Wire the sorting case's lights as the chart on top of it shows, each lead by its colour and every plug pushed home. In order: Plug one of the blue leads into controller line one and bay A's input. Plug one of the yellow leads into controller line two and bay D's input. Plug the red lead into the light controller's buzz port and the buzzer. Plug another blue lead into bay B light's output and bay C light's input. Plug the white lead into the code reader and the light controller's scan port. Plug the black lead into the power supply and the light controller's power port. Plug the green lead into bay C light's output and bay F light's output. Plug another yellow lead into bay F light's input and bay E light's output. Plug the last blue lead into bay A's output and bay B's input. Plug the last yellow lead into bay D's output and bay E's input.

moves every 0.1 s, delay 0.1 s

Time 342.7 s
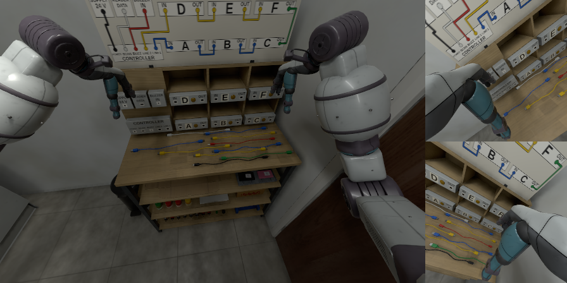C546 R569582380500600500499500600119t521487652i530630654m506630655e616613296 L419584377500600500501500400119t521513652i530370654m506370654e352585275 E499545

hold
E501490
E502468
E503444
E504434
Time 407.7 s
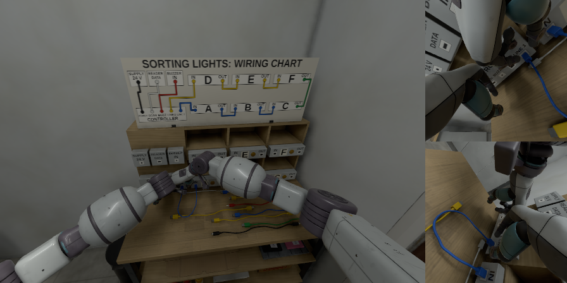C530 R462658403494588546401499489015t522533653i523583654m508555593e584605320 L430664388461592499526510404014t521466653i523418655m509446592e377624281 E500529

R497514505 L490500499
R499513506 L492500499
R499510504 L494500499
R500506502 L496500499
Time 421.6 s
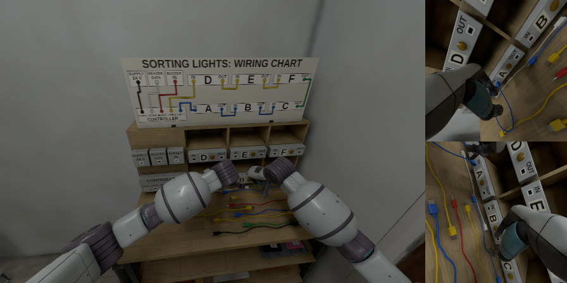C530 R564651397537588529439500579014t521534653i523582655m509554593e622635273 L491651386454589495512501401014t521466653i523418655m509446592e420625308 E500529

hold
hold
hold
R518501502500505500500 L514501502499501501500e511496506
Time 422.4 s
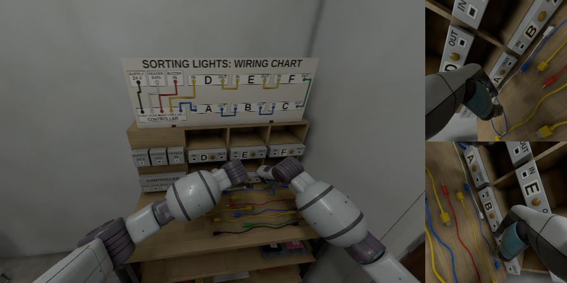C530 R581652398541589523451500587014t521534653i523582655m509554593e626633269 L502654389453588494510499401014t521466653i523418655m509446592e431625311 E500529

R542501503501512500500 L528511509
R542506506501511500500 L528512508e526498505
R540512509500510500500 L529511508
R538517512500510499500 L529511508
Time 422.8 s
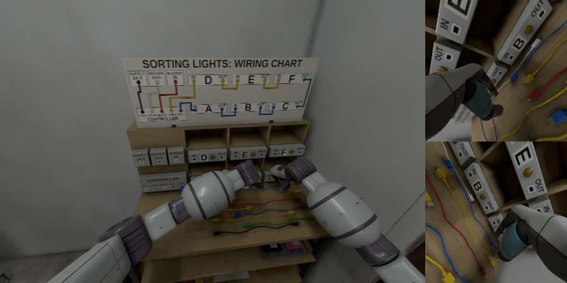C530 R599654400543589516466500594014t521534653i523582655m509554593e630632267 L515658392453588494510499401014t521466653i523418655m509446592e444624313 E500529

R536519514500509499500 L528512508
R533519514500508499500 L526511508
R531516513501508499500 L524509508
R526515511501507500500 L521509506
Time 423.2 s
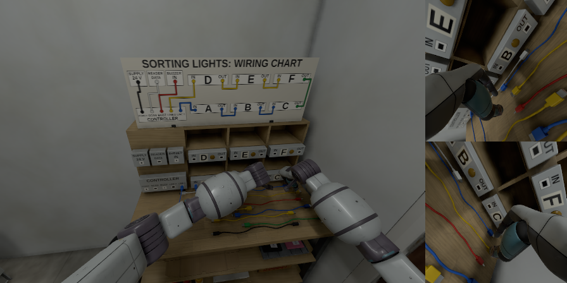C530 R614662405545589510478500598014t521534653i523582655m509554593e629633268 L526663396453588494510499401014t521466653i523418655m509446592e456623314 E500529

R523513509500506500500 L519509505e518496501
R518509508500505499500 L515506504
R514506506501504499500 L512504504e508491505
R509505503501503500500 L508504503
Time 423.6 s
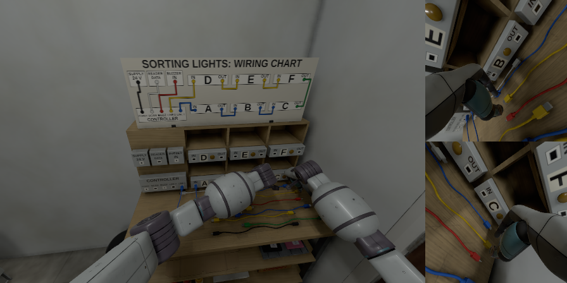C530 R622666408546588506486500599014t521534653i523582655m509554593e627633270 L533666397453588494510499401014t521466653i523418655m509446592e462620315 E500529

R506503501 L505501502e501492505
hold
L500500500
hold
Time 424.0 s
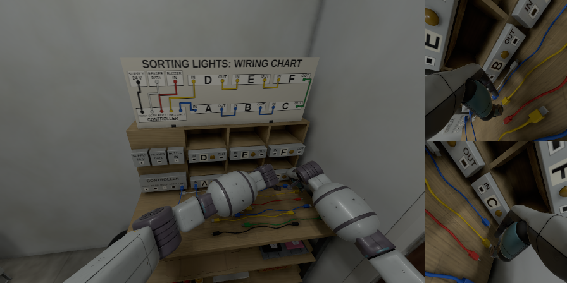C530 R624667409546589506487500599014t521534653i523582655m509554593e627633270 L534666398453588495510499401014t521466653i523418655m509446592e463618316 E500529

hold
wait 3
R499500500
hold
hold
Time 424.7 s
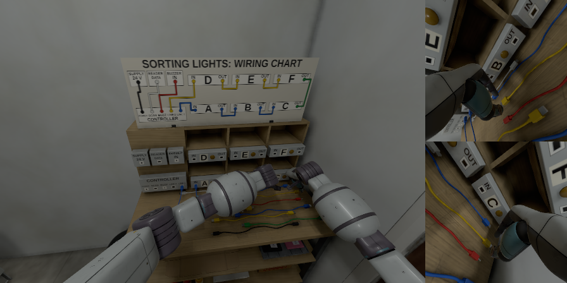C530 R623667409546589506487500599014t521534653i523582655m509554593e627633270 L534666398454588495510499401014t521466653i523418655m509446592e463618316 E500529

hold
R500502500 L500502501e498496502
R500504500500501499500 L500504501
R499506500 L499506502e497494504
R499507500499502500500 L500508501501501500500
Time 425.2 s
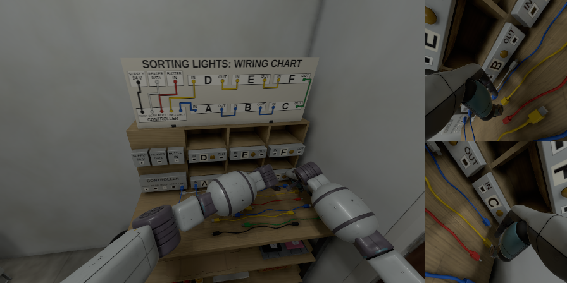C530 R623669409547588506488500599014t521534653i523582655m509554593e626633270 L534668398453588495510499401014t521466653i523418655m509446592e462617317 E500529

R499507501500502500500 L499508502e497497502
R499506502 L499509501
R499507501 L499508501
R500507500 L500509500
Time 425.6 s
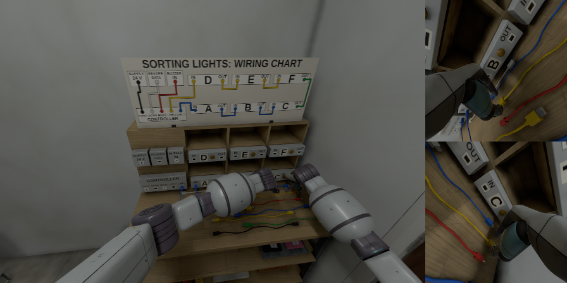C530 R623671409547588505490500599014t521534653i523582655m509554593e625634270 L534672399453588496509500400014t521466653i523418655m509446592e462617317 E500529

R500506499 L500507500
R501504500 L500504500
R500503500 L500503500
R500503500 L500503500
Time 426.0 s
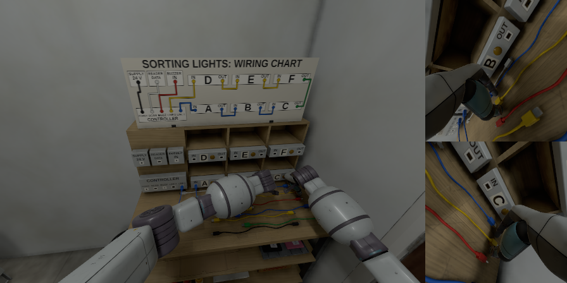C530 R623674409547588505490500599014t521534653i523582655m509554593e625635270 L534674399453588496509500400014t521466653i523418655m509446592e462618317 E500529

R500502500 L500503500
hold
R500501500
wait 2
Rt500504500i500496500 Lt500496500i500503500
Rt500505500i501494500 Lt500495500i501505500
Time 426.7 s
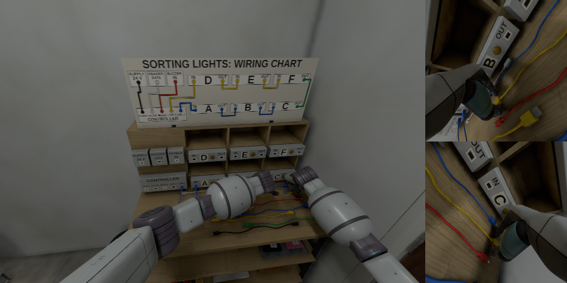C530 R623674409547588505490500599013t521534653i523582655m509554593e625635270 L534674399453588496509501400014t521466653i523418655m509446592e462618317 E500529

Rt500505500i501493500 Lt500495500
Rt500505500i501493500 Lt500495500i501506500
Rt500505500i501493500 Lt500496500i501507500
Rt500505500i501492500 Lt500496500i501507500
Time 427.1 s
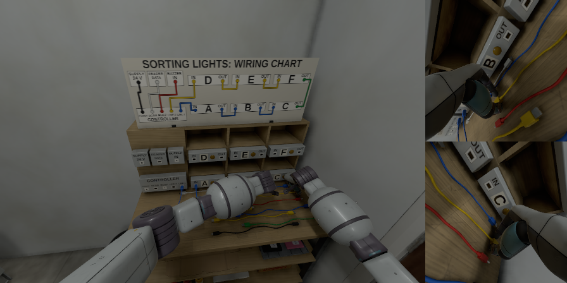C530 R623674409547588505490500599004t521540653i523576656m509554593e625635270 L534674399453588496509501400007t521460653i523420656m509446592e462618317 E500529

Rt500501500i501496499 Lt500496500i501509499
R501502500499501500500t501512496i502485495m500500498 Lt500496500i502510499
Rt503523491i505475489m500499496 Lt500499499i501506498
Rt504532487i506468485 Lt500491497i502514496m500500499
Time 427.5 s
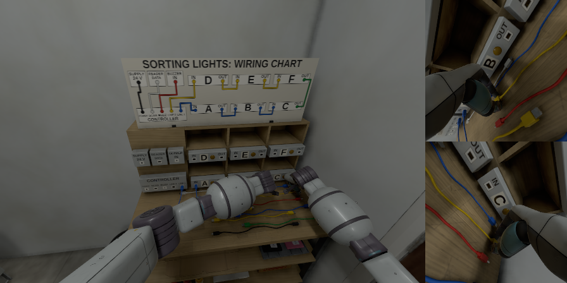C530 R623674409547588505490500600001t521542653i524573656m509554592e624635270 L534674400453588497509501400002t522457654i523424657m509446592e462618317 E500529

Rt504530488m500500496 Lt502482494i504521492m500500496
Rt505530488i505468486m500500496 Lt503476491i505526490
Rm500500496 Lm500500496
Rm500500496 Li504526490m500500496
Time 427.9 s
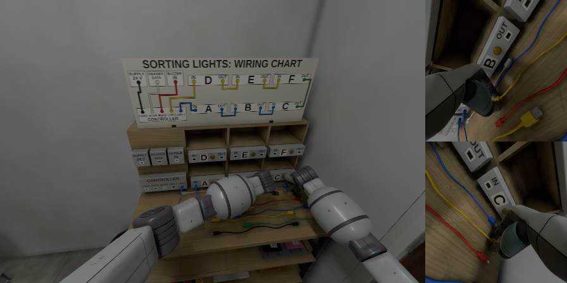C530 R623674409547588505490500600000t520543653i524572655m509553587e624635270 L534674400453588497509501400000t521456653i524426656m509446589e462618317 E500529

Lm500500496
Rm500500496 Lm500500496
hold
R501500500 Lm500500496
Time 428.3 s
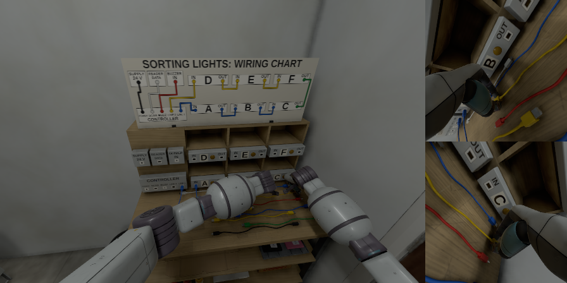C530 R623674409547588504490500600000t520543653i524572655m509554582e624635270 L534674399453588497509501400000t521455652i524426656m509446584e462618317 E500529

R500499501t507530488m500501498 L500501499
R500496501t506528489i505471487 L500497499
R499491501t506521493i504478491m500501498 L500493500t504479492m500499498
R499486500t505514496i502484495m500501498 L500487501t504481494i503523492
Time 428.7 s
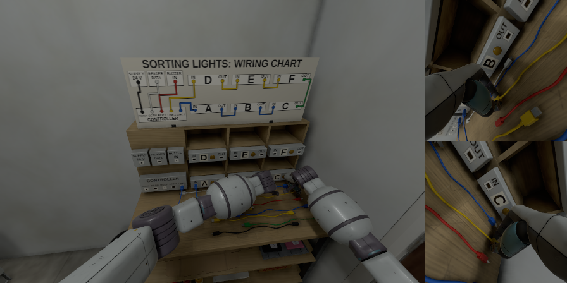C530 R623673409547588504490500600000t520543653i526572655m509554579e624635270 L534673399453588496509500400000t521455652i524426656m509446580e462617317 E500529

R499483500i500485495m500502498 L500483499t504488497i502516495m500499498
R497482499m500501499 L498481498t504490497i502513496m500499499
R493482499 L495481498499501500500t503489497i502512496
R486484498 L489483498499504500500
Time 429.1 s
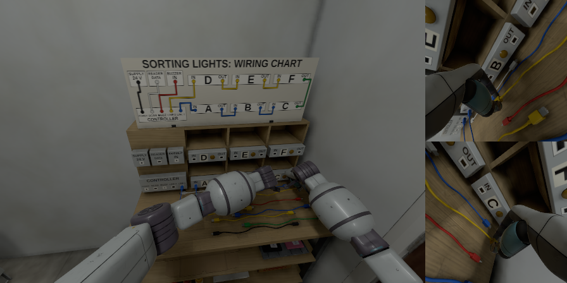C530 R622665409547588504490500600002t522542653i524573656m509556577e625633272 L533666399453588496509500400002t522457653i524426656m509444578e459615318 E500529

R476487496 L480488497500507500500e468497504
R468490494 L472491494500510500500t502487496i502513496
R464492492 L468492493500511500500
R463493492 L467493492499511500500t502485495i502515495
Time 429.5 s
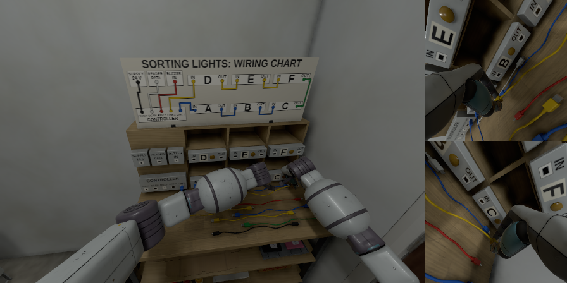C530 R613661407547588504490500600001t522542653i524573656m509556578e623634273 L526661397453588501499501400002t522457653i524426655m509444578e448615319 E500529

R464495492 L468494493499511500500t502483494i503518494
R464495493m500500501 L468495493499512500500t502481494i503520493e453496493
R464495494 L467494492499512500500t503479493i504522492
R463494494 L466493492499511500500t503477492i504525491
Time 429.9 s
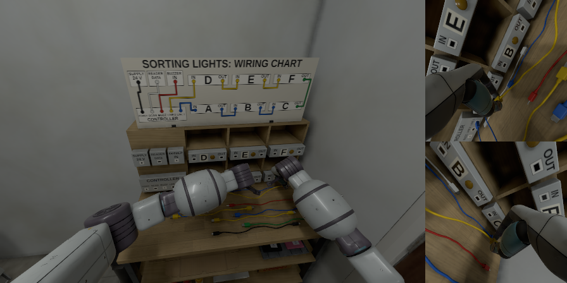C530 R598658404547588505490500600001t522542653i524573656m509556578e618637274 L513658395454588509482501402001t522457653i524426655m509444578e428615317 E500529

R462495493e486505508 L467495493499511500500
R462495493 L468494494499512500500t503479493i504522492
R464493495t503516495i503483494 L468493494500512500500t503478492i504523491e454490486
R463493495t503515495i503484494 L467494493500511499500t503476491i504524490
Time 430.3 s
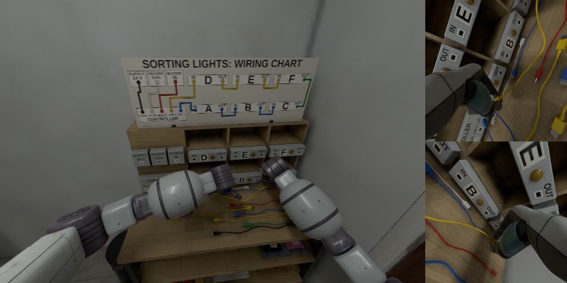C530 R580655401547588505490500600001t522542653i524573656m509556578e610640279 L497654392456588518463500407001t522457653i524427656m509444578e404611311 E500529

R463493494t503514496 L466495492499511499500
R462495492 L466495492499512500500t503477492i504524491
R463494492i502485495 L466495492499512500500e457485480
R464494493 L467495493499512500500
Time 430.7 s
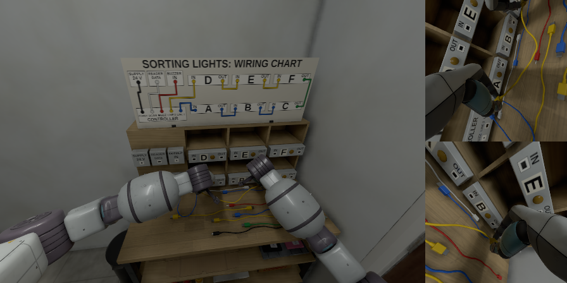C530 R564652399547588504490500600002t522542653i525572655m509556578e601642282 L484652389460588525447500415001t522457653i524427655m509444578e385607303 E500529

R463495494 L469495494499512499500
R464497495500500500500 L473498497499512499500
R465499497501501500500 L478502500499512499500
R466501499502502501500 L482504503499513499500
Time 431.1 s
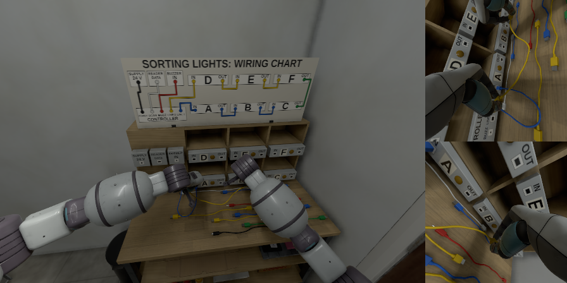C530 R549650396547588505490500600002t522542653i524573655m509556578e592644286 L471650387465588531433500426001t522457653i524427656m509444578e372601294 E500529

R467503500502502501500e479502507 L484505504499514499500
R467504500 L484505504499514499500
R468503500502501500500t503517495i503483495 L484506504499514499500
R468503499502502501500t502515495i502485495 L484506504499514499500
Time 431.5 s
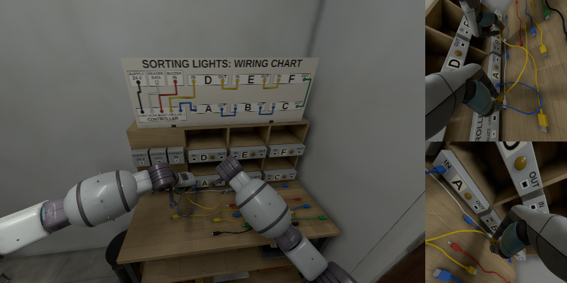C530 R535651396546589506493497600002t522542653i524573655m509556578e582645289 L465652389472589537419500441001t522457653i524427656m509444578e364596289 E500529

R467504499502502501500 L484505505499514499500e487484493
R467504500502502501500 L485504506499514499500
R467503501502501500500 L485505506499513499500t504476492
R466503501503501501500 L485505505499513499500
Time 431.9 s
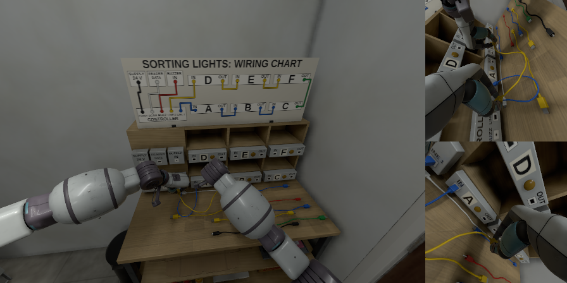C530 R521653397545589507496494600002t522542653i524572655m509556578e571646291 L459654391481589541409500459001t522457653i524427656m509444578e359590286 E500529

R466503501503501501500 L484505505499514499500
R467505501502502501500e477498505 L485504505499514499500
R468504501502502500500 L486506505499513499500
R471505501502501500500t503517495i503483494 L487507508499510499500
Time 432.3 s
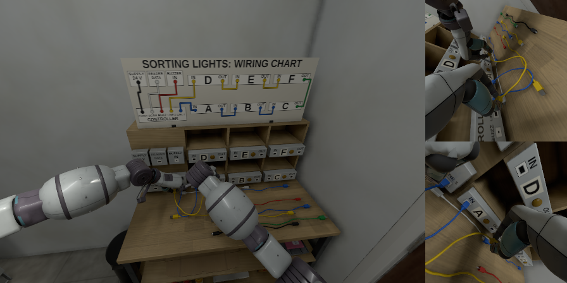C530 R507654397545589509499491600002t522542653i524572655m509556578e561645293 L453656393490590543403500477001t522456653i524426656m509444578e357586285 E500529

R473507499t503515496i503485495 L490510511499507500500
R477507498501500501500 L494511512499504500500
R480508498i502485495 L498512513500502500500
R483508498 L499512512t504480493i504522492
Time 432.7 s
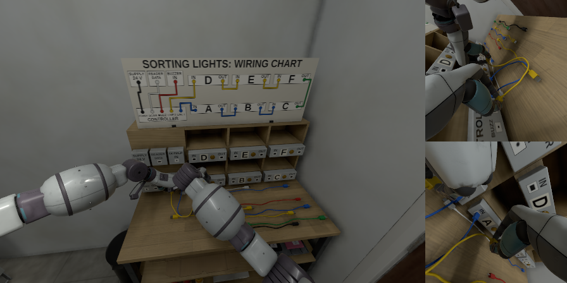C530 R496657397544589510499489599002t522542653i525572655m509556578e553645293 L449660398495590543401501487001t522456653i524426656m509444578e360589287 E500529

R486507499 L498510509t503487496i503515495e505502506
R490505499 L499507506t503489497i502512497
R495503499 L499504504i501512496
R498501499 L500503502
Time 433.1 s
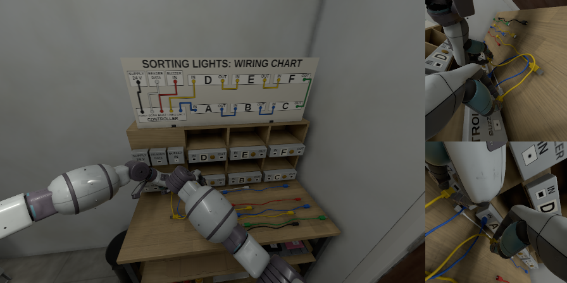C530 R491659396544589510499489599002t522542653i524572655m509556578e550645293 L449664401495590543401501487001t523457653i524426656m509444578e361589289 E500529

R499501499 Lt502489496
hold
hold
hold
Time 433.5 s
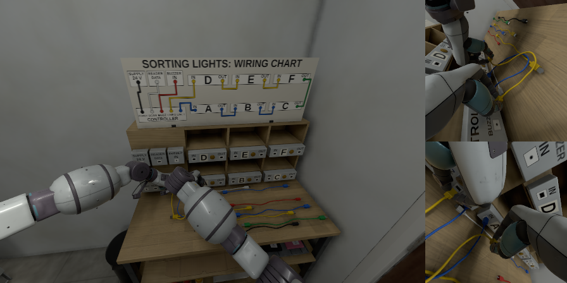C530 R490660396544589510499489599002t522542653i524572655m509556578e550645292 L449665402495590543401501487002t523457653i524426655m509444578e361590289 E500529

hold
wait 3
L500499500501500500500
L500499500502500500500
L500499500503501499500
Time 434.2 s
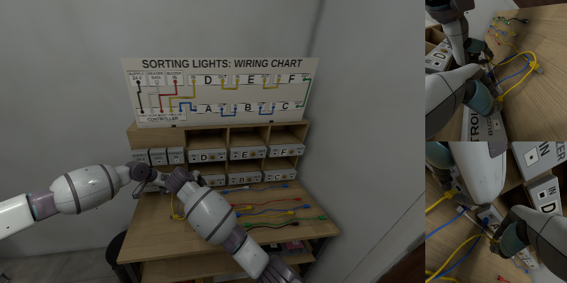C530 R490660396544589510499489599002t522542653i524572655m509556578e550646292 L449664402495590544401501487002t523457653i524427655m509444578e361590289 E500529

L501499501503501499500
hold
L500500502
L500500503
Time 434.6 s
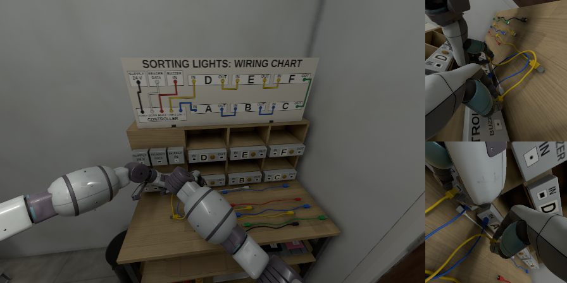C530 R490660396544589510499489599002t522542653i524572655m509556578e550646292 L449664402496588547401502488002t523457653i524427655m509444578e361590288 E500529

L500500503t501488497i502511497
hold
L499500502
L499500503
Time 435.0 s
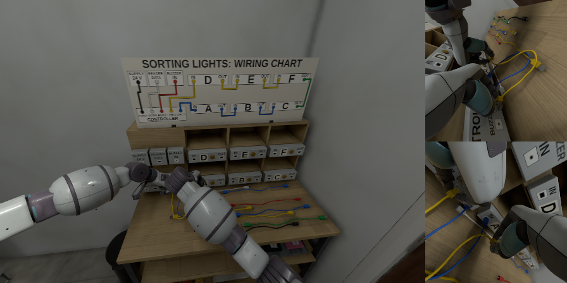C530 R490660396544589510499489599002t522542653i524572655m509556578e550646292 L449664403496588547401502488002t523457653i524426656m509444578e361590289 E500529

L499500503
Lt501486496i502514496
Lt501484495i502517494
Lt501482494i503519493
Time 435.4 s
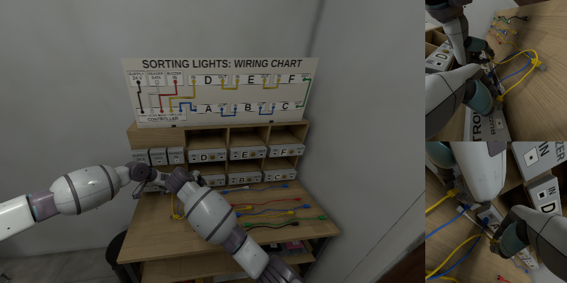C530 R490659396544589510499489599002t522542653i524572655m509556578e550646293 L449664404496588547401502488001t523457653i524426656m509444578e361591289 E500529

Lt501479493i503521492
Lt502476491i504524491
L500500502
L499501503
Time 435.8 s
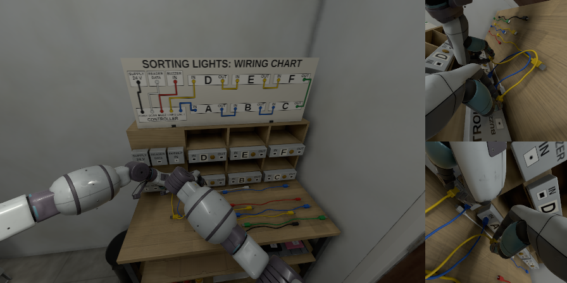C530 R490659396544589510499489599002t522542653i524572655m509556578e550646293 L449664404496588547401502488001t523457653i524427655m509444578e362591289 E500529

L499501504
L499501504
L499501504
L499501504
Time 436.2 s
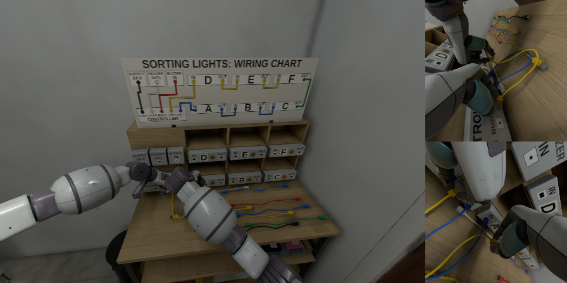C530 R490659396544589510499489599002t522542653i524572655m509556578e550646293 L449664405496588547401502488001t523456653i524427655m509444578e362591290 E500529

L499502505
L499502506
L499502507
L499502507
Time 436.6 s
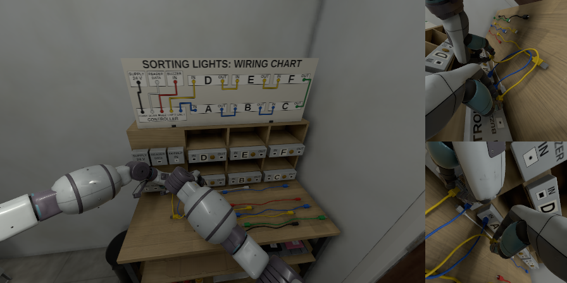C530 R490659396544589510499489599002t522542653i524572655m509556578e550646293 L449664406496588547401502488001t524456653i524427655m509444578e363591291 E500529

L499502508
L499502508t500477492
R500501502 L499503508
L498503508
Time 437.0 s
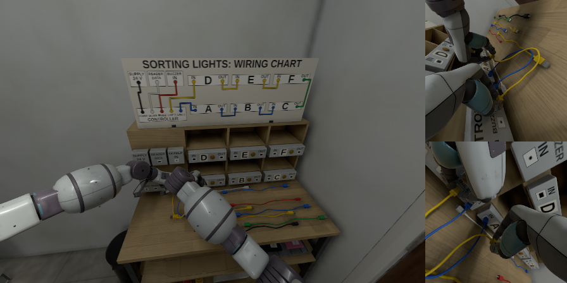C530 R490659396544589510499489599002t522542653i524572655m509556578e550646293 L449664407496588547401502488001t524456653i524427655m509444578e363591291 E500529

hold
hold
Li505525490
hold
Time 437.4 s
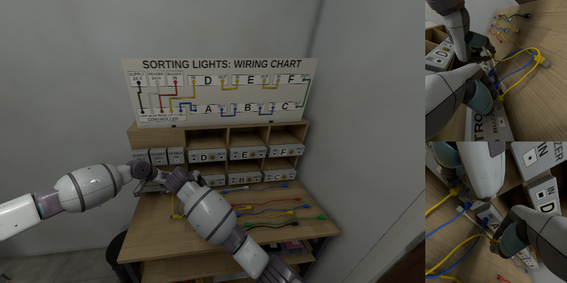C530 R490659397544589510499489599002t522542653i524572655m509556578e550646293 L449664407496588546401502488001t524456653i524427655m509444578e363592292 E500529

hold
hold
hold
L500503503
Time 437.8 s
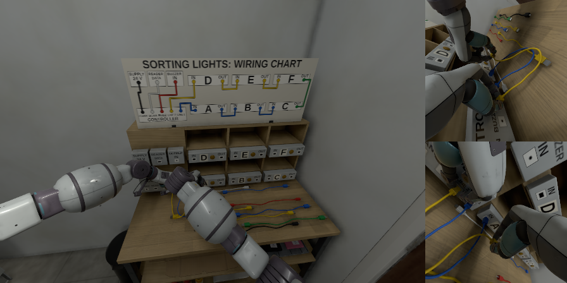C530 R490659397544589510499489599002t522542653i524572655m509556578e550646293 L448664408496588547401502488001t526457653i529427656m509444578e363591291 E500529

L500503502
L500503501
L500502499
L500502498
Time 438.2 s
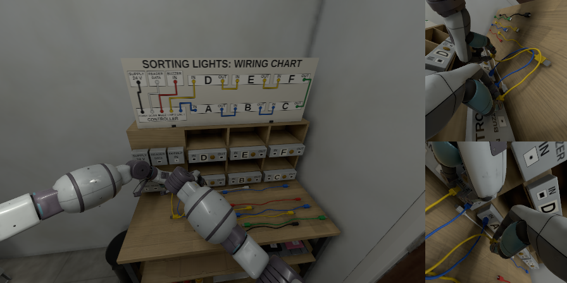C530 R490660396544589510499489599002t522542653i524572655m509556578e550646293 L448664407496588547401502488001t525457653i529427656m509444578e363591290 E500529

L501502497t501477492i500525490
L501502497
L501501497
hold
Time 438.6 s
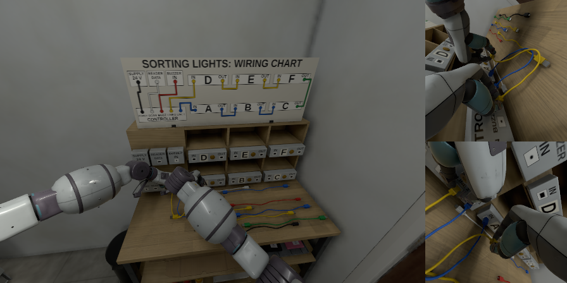C530 R490660396544589510499489599002t522542653i524572655m509556578e550645292 L449664406496588547401502487001t523457653i526427656m509444578e363591290 E500529

hold
Lt503482494i502519493
Lt501494498i500507498
Lt500501500i500499500
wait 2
Lt501500500i500499500
Lt501502500i500497500
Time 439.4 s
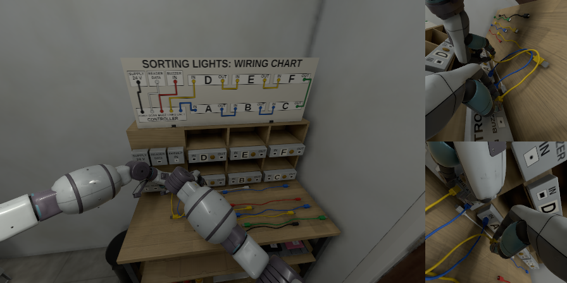C530 R490659396544589510499489599002t522542653i524572655m509556578e550645292 L449664406496588547401502488004t523459653i526424656m509444578e362591290 E500529

Lt500507500i499493499m500501504
Lt499509500i498494499m500502508
Lt499505500i498496499m500502509
Lt499501500i498499500m500501509
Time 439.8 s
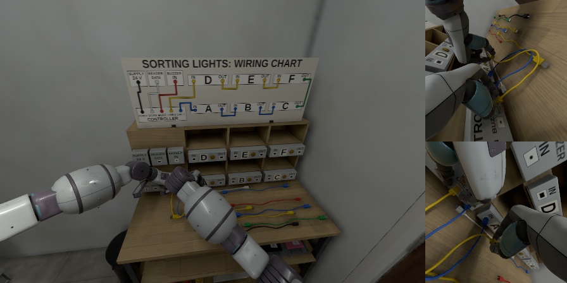C530 R490659396544589510499489599002t522542653i524572655m509556578e550645292 L449664405496588547401502488014t522467653i524418655m509446586e362591290 E500529

Lm500500506
Lm500500503
Lm500499502
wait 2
L500499499
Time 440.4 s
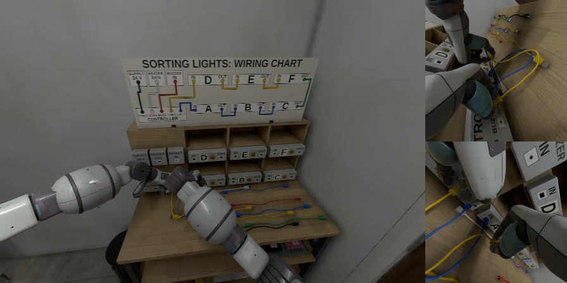C530 R490659396544589510499489599002t522542653i524572655m509556578e550645292 L449664405496588547401502488014t522466653i523418655m509446592e362591290 E500529

R500499500 L500497498
R501498500t502516495 L500494497
R501497500 L500492496
R502496500 L499489495500499500500
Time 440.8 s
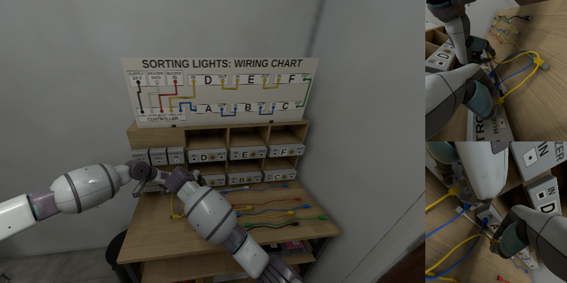C530 R490659396544589510499489599002t522542653i524572655m509556578e550645293 L449662404496588547401502488014t522466653i523418655m509446592e361590289 E500529

R503494500500499500500 L499487495
R503493499500497500500 L498486494500498500500e493489496
R502493499500495500500 L497487494500496500500
R502492498500492500500 L494488495500493500500
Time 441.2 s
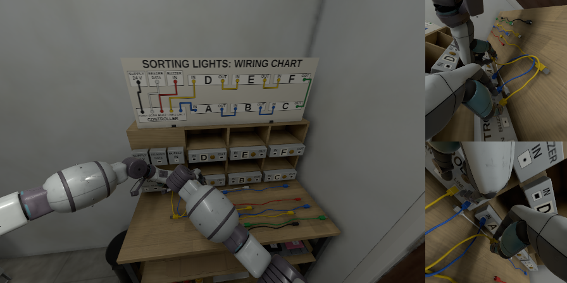C530 R491657396544589512496489599002t522542653i524572655m509556578e551645293 L448657402494588547401502485014t522466653i523418655m509446592e359588288 E500529

R501491498500489500500e518499502 L492490495500491500500
R501490497499487500500 L491490493500491500500
R502489498499487500500t503519494i503482494 L489490493500490500500
R502489498500487500500t503522492i504479492 L488490493500489500500
